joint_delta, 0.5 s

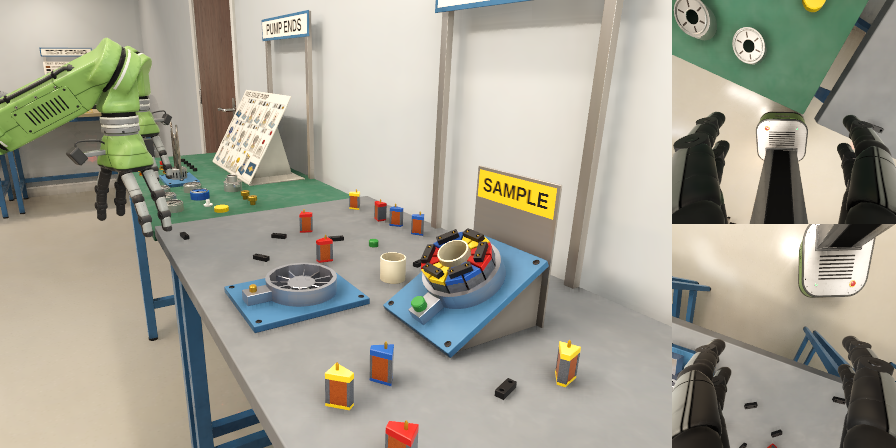R joints 38 -41 57 100 112 157 -16, 287 -358 1002, 0 0 -100, 0 100 0, 126, tips 18 -74 147, 18 74 147, -18 74 147, -18 -74 147. L joints -25 27 6 81 117 152 -129, 529 -9 1002, 0 0 -100, 0 -100 0, 126, tips 18 74 147, 18 -74 147, -18 -74 147, -18 74 147. Torso joints 845. Base. Camera -156 -1165 1263, 75 59 -31, 62 -79 -1

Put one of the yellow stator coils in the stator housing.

R507510534456524477485490t500510500i500490500m500490500r500510500 L529486521495466548468490t500490500i500510500m500510500r500490500 T503
